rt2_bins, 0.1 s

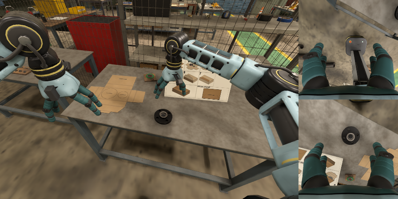R 544 -191 206, -1 -1 -100, 0 100 -1, 112, tips 19 -66 131, 19 66 131, -19 66 131, -19 -66 131. L 419 166 291, 0 0 -100, 0 -100 0, 112, tips 19 66 131, 19 -66 131, -19 -66 131, -19 66 131. Base. Camera 135 -15 584, 70 -13 -70, -18 -98 0

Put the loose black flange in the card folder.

0 130 131 110 128 128 128 0 128 128 128 128 128 128 128 128 128 128 128 128 128 128 128 128 128 128 0 128 128 128 128 128 128 128 128 128 128 128 128 128 128 128
